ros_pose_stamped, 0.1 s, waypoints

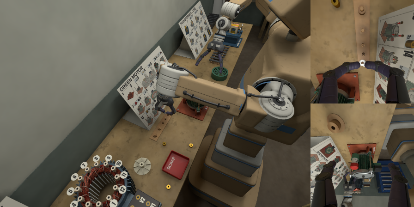R 312 -169 181, 5 54 -84, -100 9 0, 126, tips 0 -75 146, 0 74 147. L 430 164 66, 1 0 -100, 100 -1 1, 9, tips 0 13 130, 0 -12 130. Base. Camera 124 692 862, 38 -54 -76, -87 -48 -9
right_pose: {position: {x: 0.3115, y: -0.1692, z: 0.1812}, orientation: {x: -0.646, y: 0.709, z: 0.193, w: 0.208}}
right_gripper: {position: 0.1261}
right_thumb: {thumb_x: 0.0000, thumb_y: -0.0748, thumb_z: 0.1458}
right_index: {index_x: 0.0000, index_y: 0.0741, index_z: 0.1467}
left_pose: {position: {x: 0.4304, y: 0.1640, z: 0.0661}, orientation: {x: 0.709, y: 0.705, z: 0.002, w: 0.002}}
left_gripper: {position: 0.0088}
left_thumb: {thumb_x: 0.0000, thumb_y: 0.0132, thumb_z: 0.1299}
left_index: {index_x: 0.0000, index_y: -0.0122, index_z: 0.1303}
base: {forward: 0.0000, left: 0.0000, turn_left: 0.000}

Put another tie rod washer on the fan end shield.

right_pose: {position: {x: 0.3117, y: -0.1691, z: 0.1812}, orientation: {x: -0.646, y: 0.709, z: 0.193, w: 0.208}}
right_gripper: {position: 0.1255}
right_thumb: {thumb_x: 0.0000, thumb_y: -0.0747, thumb_z: 0.1458}
right_index: {index_x: 0.0000, index_y: 0.0736, index_z: 0.1468}
left_pose: {position: {x: 0.4218, y: 0.1512, z: 0.1316}, orientation: {x: 0.709, y: 0.705, z: 0.001, w: 0.001}}
left_gripper: {position: 0.0000}
left_thumb: {thumb_x: 0.0000, thumb_y: 0.0104, thumb_z: 0.1281}
left_index: {index_x: 0.0000, index_y: -0.0080, index_z: 0.1275}
base: {forward: 0.0000, left: 0.0001, turn_left: 0.000}
